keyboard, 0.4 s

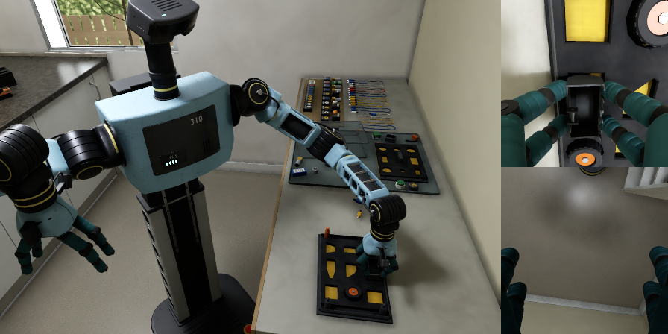R -348 480 423, 0 100 0, 100 0 -1, 112, tips 19 -66 131, 19 66 131, -19 66 131, -19 -66 131. L 307 834 662, 0 100 0, -99 0 17, 26, tips 18 22 130, 19 -21 130, -19 -21 131, -19 22 131. Base. Camera 881, -3 58 82, 100 5 0

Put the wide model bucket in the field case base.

L> f7 x15
